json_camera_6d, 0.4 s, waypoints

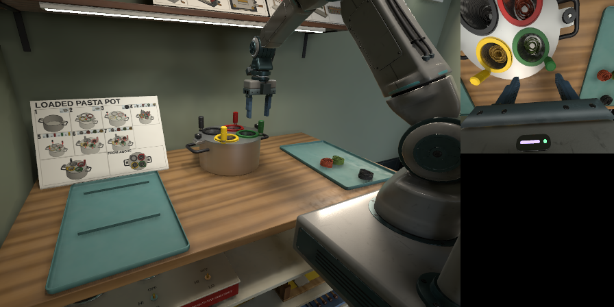R 103 -148 895, -3 92 38, 88 -16 44, 68. Base. Camera 1308, 2 -92 -38
{"arm": {"position": [0.103, -0.148, 0.895], "rotation": [-0.467, -0.352, 0.811, 0.884, -0.158, 0.440], "gripper": 0.068}, "base": [0.000, 0.000, 0.000]}

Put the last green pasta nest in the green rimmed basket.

{"arm": {"position": [0.249, -0.144, 0.924], "rotation": [-0.119, -0.383, 0.916, 0.993, -0.022, 0.119], "gripper": 0.068}, "base": [0.000, 0.000, 0.000]}
